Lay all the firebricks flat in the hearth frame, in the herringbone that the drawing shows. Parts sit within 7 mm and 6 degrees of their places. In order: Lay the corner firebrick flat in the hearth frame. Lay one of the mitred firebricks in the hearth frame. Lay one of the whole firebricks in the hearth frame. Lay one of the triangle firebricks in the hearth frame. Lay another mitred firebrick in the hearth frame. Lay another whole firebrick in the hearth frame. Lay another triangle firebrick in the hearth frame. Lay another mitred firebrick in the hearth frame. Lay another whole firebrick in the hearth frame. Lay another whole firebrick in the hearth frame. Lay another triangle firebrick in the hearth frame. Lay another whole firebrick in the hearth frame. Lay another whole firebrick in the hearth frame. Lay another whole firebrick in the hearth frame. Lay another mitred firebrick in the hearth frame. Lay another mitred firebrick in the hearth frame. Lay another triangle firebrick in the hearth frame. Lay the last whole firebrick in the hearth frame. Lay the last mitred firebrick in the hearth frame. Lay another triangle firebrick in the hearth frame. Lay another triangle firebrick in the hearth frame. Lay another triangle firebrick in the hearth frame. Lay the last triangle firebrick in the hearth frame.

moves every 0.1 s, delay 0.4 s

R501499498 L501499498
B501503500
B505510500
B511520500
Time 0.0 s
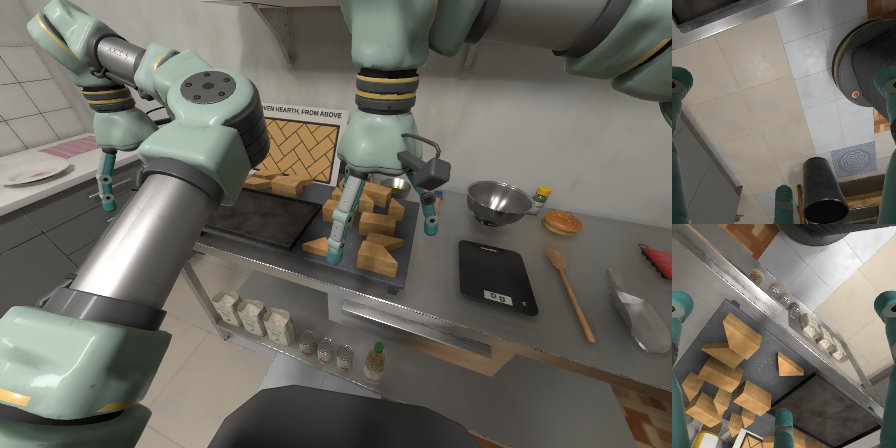C539 R512552314501600500401501515142t500418647i571541647m429541647e578504293 L409561355500600501599500485142t500582647i571459647m429459647e467520319

B517530500
B522539500
R494500503 L494502503 B526548500
B529555500
B532560500
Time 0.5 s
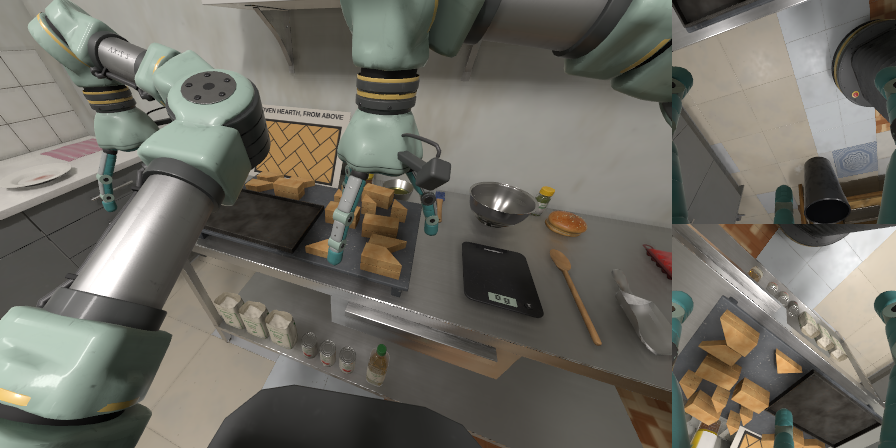C538 R509553321500600501401500515142t500418647i571541647m429541647e574506301 L406562362500600501599501485142t500582647i571459647m429459647e462522327

B534562501
B535564501
B534564501
B533562500
B532558500
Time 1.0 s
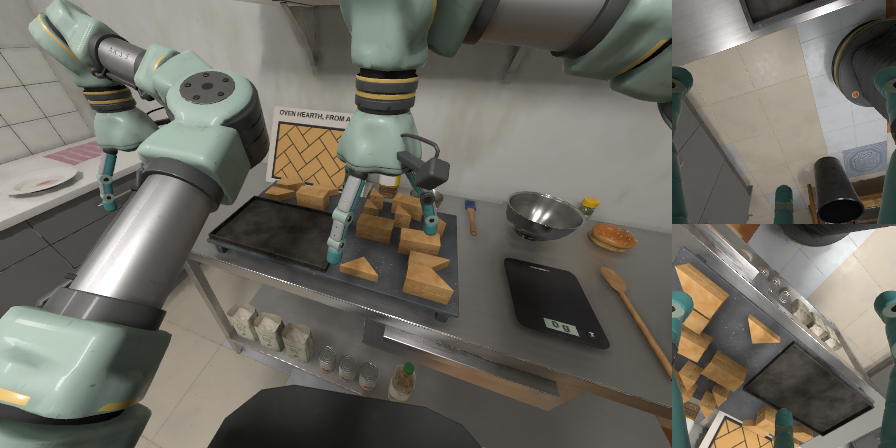C539 R504554326501600500401501514142t500418647i571541647m429541647e571506305 L401563366500600501599500486142t500582647i571459647m429459647e459522330

B529553500
B525546500
B520537500
B515527500
B509517500
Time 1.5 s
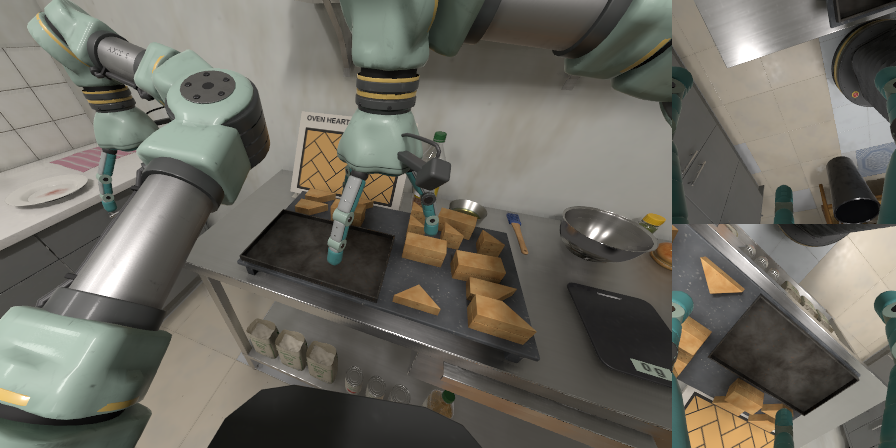C539 R511551323501600500401501515142t500418647i571541647m429541647e580503299 L408561364501600501599500486142t500582647i571459647m429459647e469519326

B504508500
hold
hold
hold
hold
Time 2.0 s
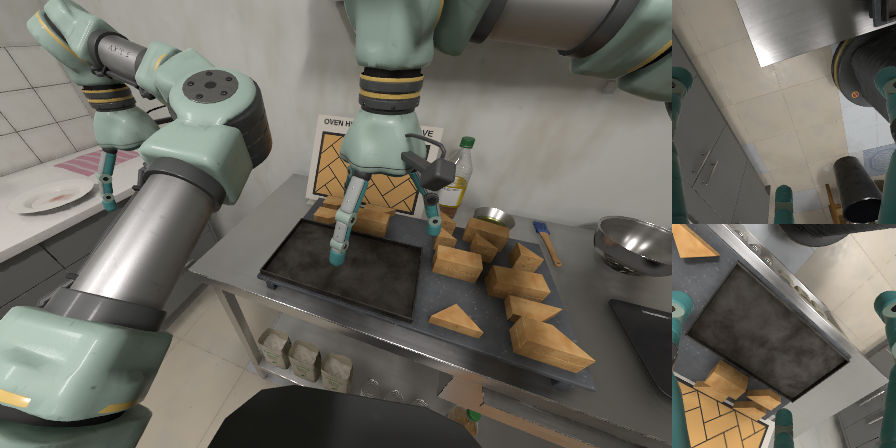C539 R513553317501600500401501514142t500418647i571541647m429541647e581505295 L410563356501600501599500487142t500582647i571459647m429459647e469521320

L498500500
L500499499 B502503501
B506512504
B513524508
B519536513
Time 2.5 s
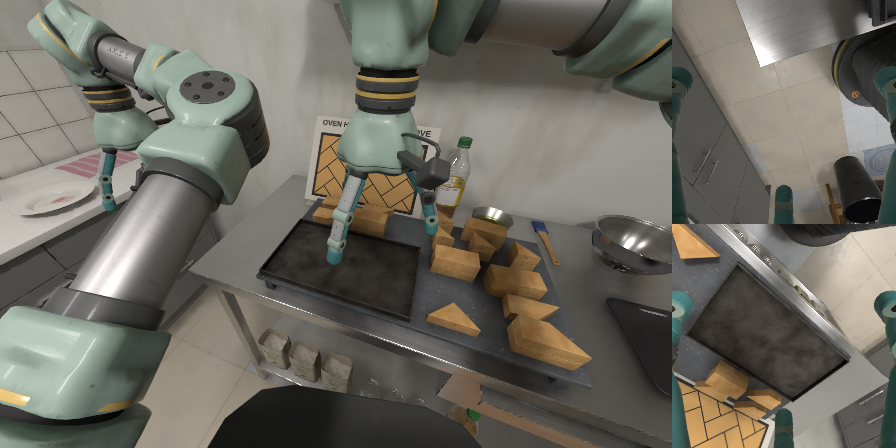C539 R511554317501600500401501514142t500418647i571541647m429541647e577506296 L408564357500600501599500487142t500582647i571459647m429459647e465522321

R493500503 B525545517
B528554520
B531559521
B532561522
B532560522
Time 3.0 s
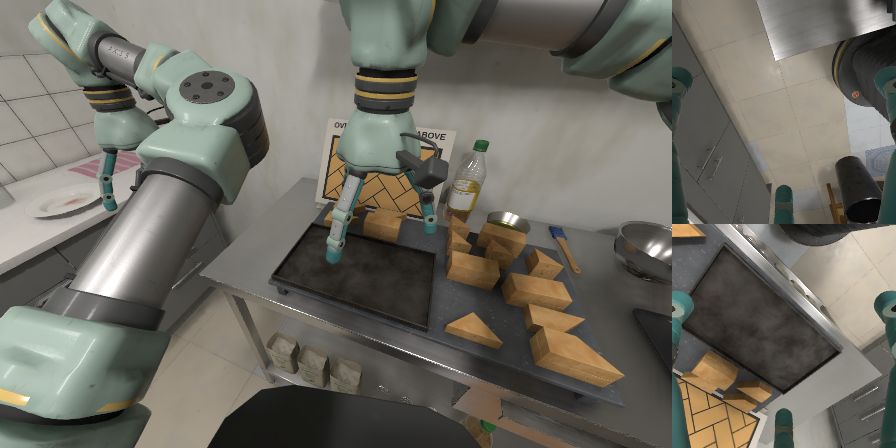C538 R507551322500600501401500513142t500418647i571541647m429541647e572503302 L404560360500600501599500487142t500582647i571459647m429459647e460519327

B530557521
R502498497 B526550518
B522541515
B516531511
B510519507
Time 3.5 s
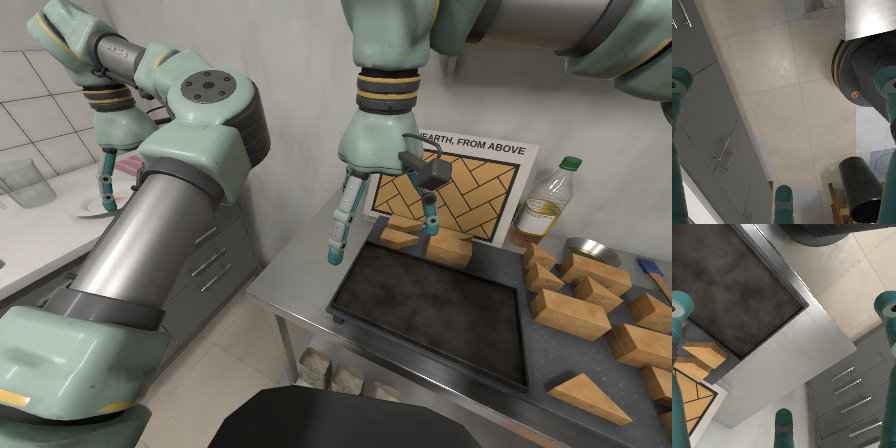C539 R510553318501600500401501514142t500418647i571541647m429541647e580505294 L407562357500600501599500487142t500582647i571459647m429459647e468521320

hold
hold
hold
hold
hold
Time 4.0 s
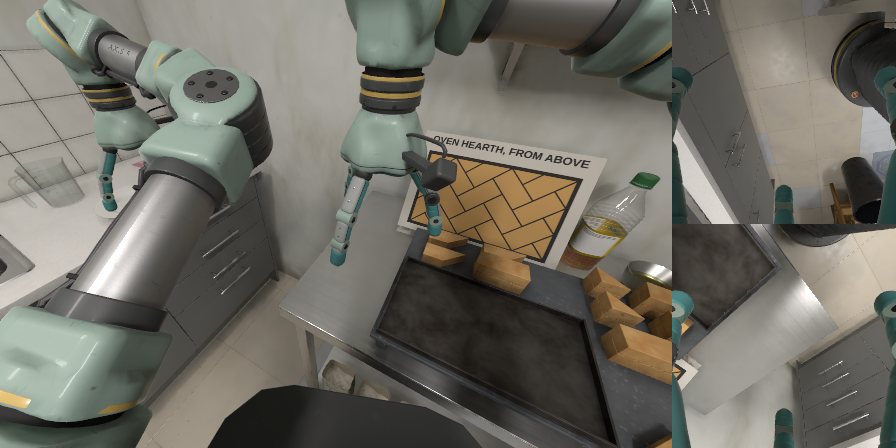C540 R513552314501600500401501514142t500418647i571541647m429541647e581504292 L410562353501600501599499487142t500582647i571459647m429459647e470520317

hold
hold
hold
L502497497
hold
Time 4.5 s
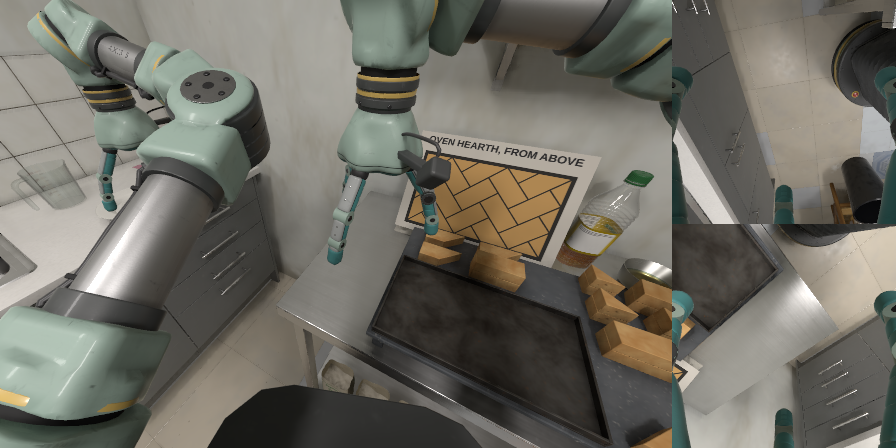C539 R512551319501600500401501515142t500418647i571541647m429541647e578503297 L409560359500600501599500486142t500582647i571459647m429459647e467519323

hold
hold
hold
R500498499 L500498499
R501493498e500495501 L501492498e499495501
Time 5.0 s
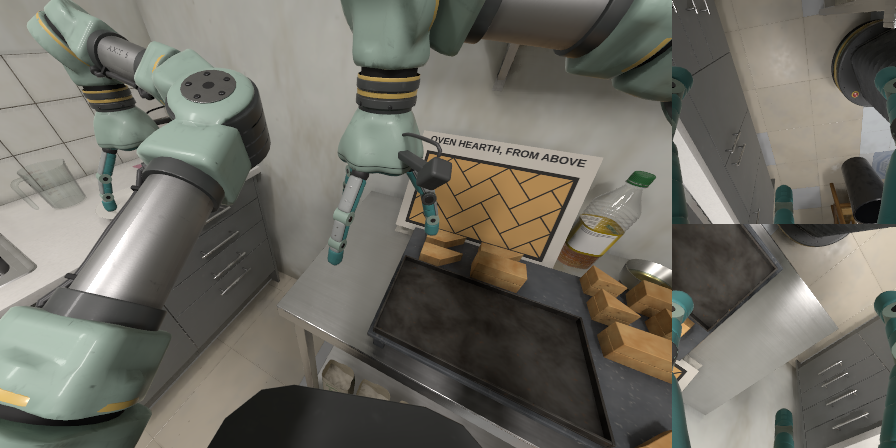C539 R512554317501600500401501514142t500418647i571541647m429541647e578506296 L409563356500600501599500487142t500582647i571459647m429459647e467522321

R501484498e500487501 L501483498e499486501
R501474498e500477501 L501473498e499476500
R501465498e499469500 L501465498e498468500
R500462498e499466499 L501462498e498466500
R500462498e499466499 L500462498e498466500
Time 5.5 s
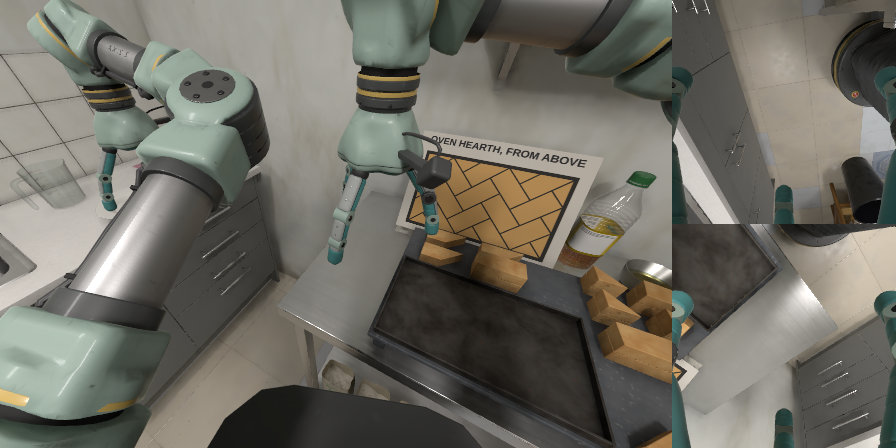C539 R512553317501600500401501514142t500418647i571541647m429541647e579505296 L409562356500600501599500487142t500582647i571459647m429459647e467521321

R500465499e499468500 L500464498e498468500
R501468499e499470501 L500467499e498469501
R501469499e500471502 L501469499e499471501
R501470498e500472502 L501470499e499472501
R501474498e501475503 L501474498e500475502
